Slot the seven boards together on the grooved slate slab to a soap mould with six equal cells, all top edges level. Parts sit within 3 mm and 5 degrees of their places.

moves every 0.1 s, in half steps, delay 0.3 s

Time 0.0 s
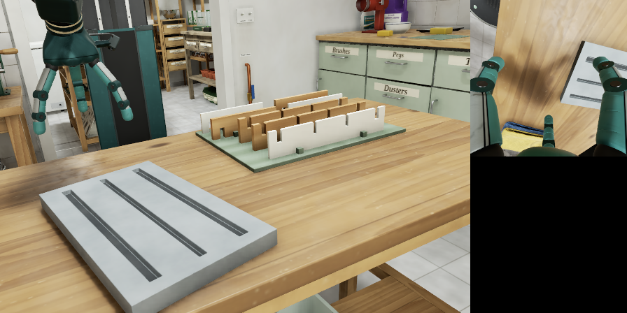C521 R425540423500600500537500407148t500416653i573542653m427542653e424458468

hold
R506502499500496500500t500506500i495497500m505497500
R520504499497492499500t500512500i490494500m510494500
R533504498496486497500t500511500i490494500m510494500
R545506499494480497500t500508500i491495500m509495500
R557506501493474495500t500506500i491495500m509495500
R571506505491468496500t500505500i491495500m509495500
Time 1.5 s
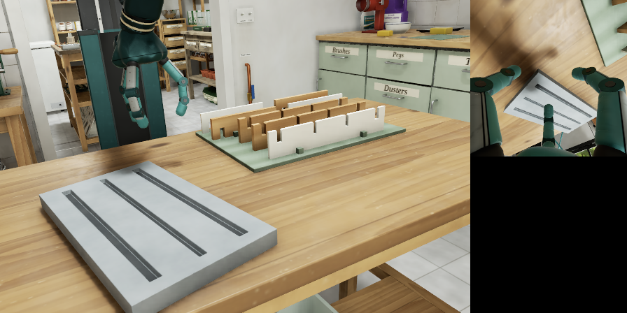C521 R460542427512599490580485442083t500445653i541524653m459524653e441469482

R568498547494462497500t500512500i496498500m504498500
R567498550494462497500t500505499i498499499m502499499
R564498557495462496500t500509498i486492496m514492496
R561496558496462497500t500503500i499500500m501500500
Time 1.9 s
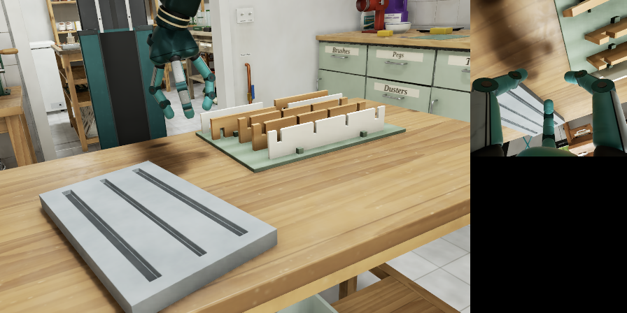C521 R476542436518598489592480468062t500457653i532519653m467519653e446475492

R555496561495462498500t500507499i494497498m506497498
R551498561495462498500t500501501i506503502m494503502
R545498564496462497500i505503501
R544498565497462499500i505503501m495503501
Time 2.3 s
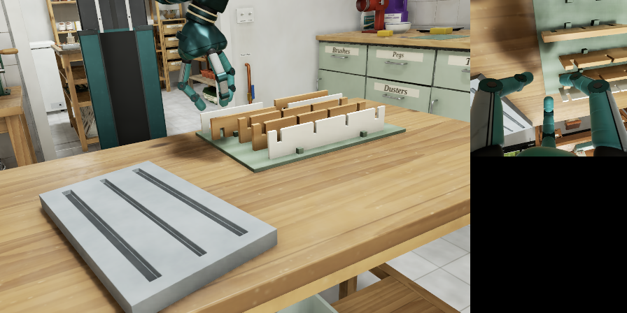C521 R489542449522597491597477495048t500464652i526515651m474515651e449480502

R538498568497462499500
R533498571497462499500
R527498572496462502500
R522500572496462502500
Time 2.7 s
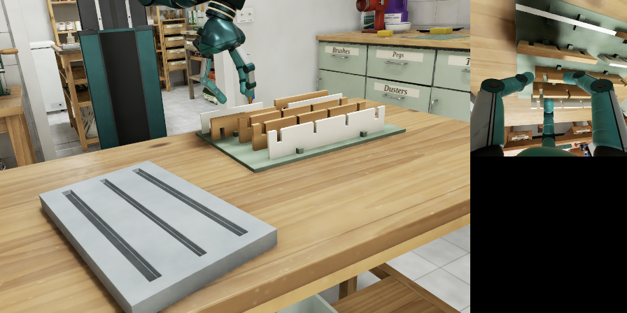C521 R498541463525597495594477523054t500464653i531518652m469518652e449484511

R520500571496462502500
R517498570496462502500
R514496569497462504500
R510496570497462504500
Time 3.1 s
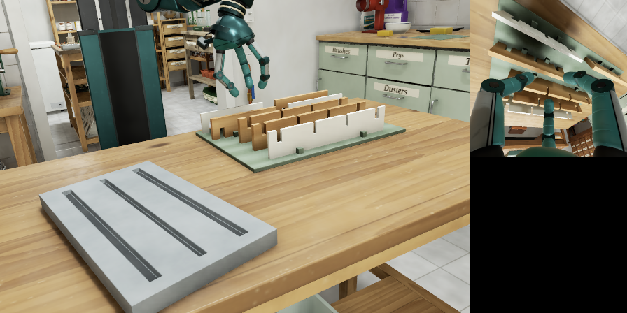C521 R503541478524597499584480549055t500464653i531518652m469518652e447487520

R505498570497462504500
R501502570498462505500
R496502570498462505500
R495498566497462506500
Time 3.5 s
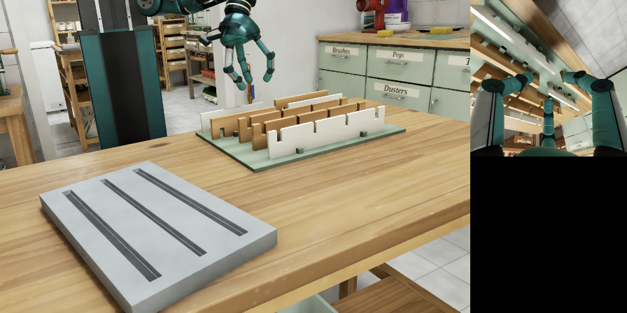C521 R506540493521598503568483572055t500464653i531518652m469518652e444489527

R489496565497462506500
R485496562497462506500
R482496560495462507500
R479498559495462507500
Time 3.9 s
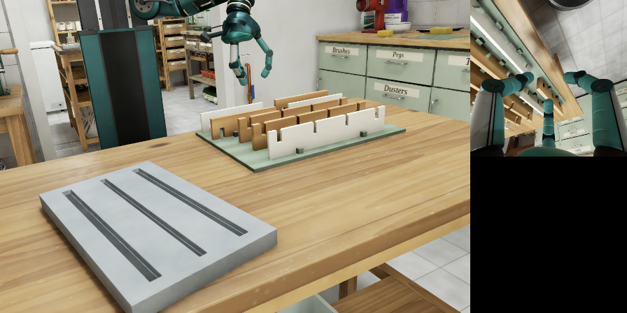C521 R504540508515599505546488588055t500464653i531518652m469518652e439491533

R476498558495464507500
R472500554496464509500
R471498547496466509500
R473498539495470507500
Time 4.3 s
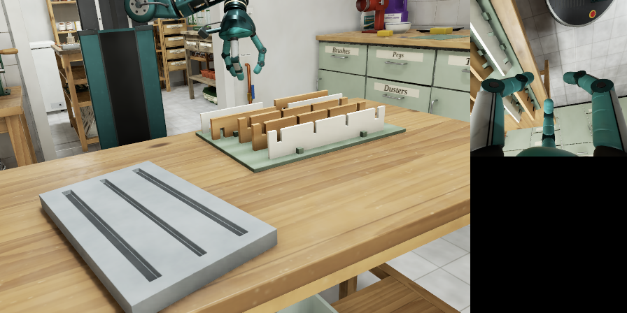C521 R500539521509600504520494598055t500464653i531518652m469518652e433493537

R477496533496474505500
R482496526497478504500
R486496521497482504500
R491498516497488504500
